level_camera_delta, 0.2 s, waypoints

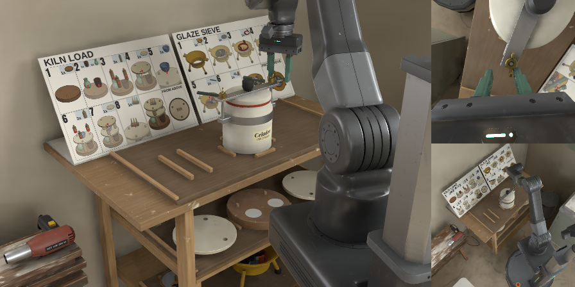R 174 461 1418, 0 100 -1, -90 0 44, 38. Base. Camera 1473, 0 43 90, 100 1 0

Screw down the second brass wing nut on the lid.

R517499489500500500500 B500500500
